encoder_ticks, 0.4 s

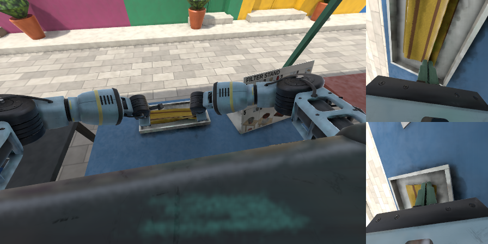R joints 92 26 -109 88 53 -74 -13, 538 -189 30, 33 -27 -91, -94 -1 -34, 2. L joints 97 22 -113 86 -120 61 -11, 547 120 36, 34 5 -94, -94 0 -34, 2. Torso joints 486. Base. Camera 125 -11 597, 56 -9 -83, -16 -99 0
3099,2348,810,3049,2657,1202,1898,2,3148,2297,763,3030,687,2740,1921,2,486,0,0,2048

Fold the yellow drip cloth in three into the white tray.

3099,2348,811,3049,2657,1202,1898,15,3148,2297,763,3030,687,2740,1921,17,486,0,0,2048
